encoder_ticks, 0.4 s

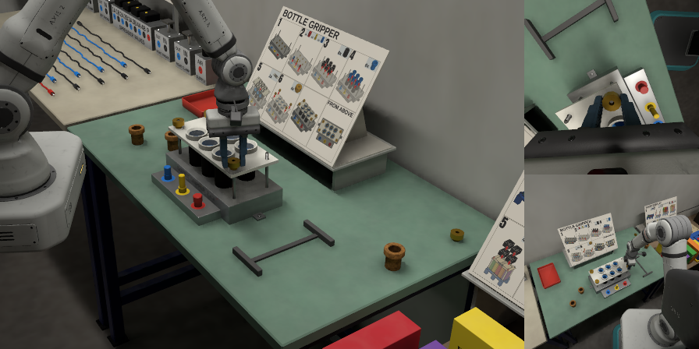R joints -19 33 118 0 29 101, 499 148 968, 0 0 -100, -99 -13 0, 28. Torso joints 613. Base. Camera 451 -1243 1731, 7 86 -50, 100 -8 1
1836,2427,3388,2047,2377,3202,28,613,0,0,2048

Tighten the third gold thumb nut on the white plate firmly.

1836,2429,3387,2048,2377,3845,0,613,0,0,2048
